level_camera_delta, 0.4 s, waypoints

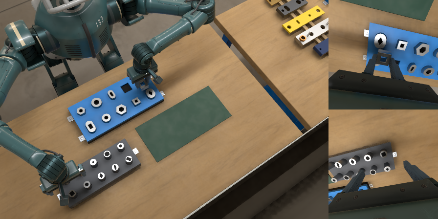R -258 1121 222, 0 100 0, -84 0 -54, 110. L -15 1161 638, 0 100 0, -85 0 -53, 36. Base. Camera 1253, 6 91 41, 100 -6 0

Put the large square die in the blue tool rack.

R500500500500501500500 L437515505500498500465 B501500500
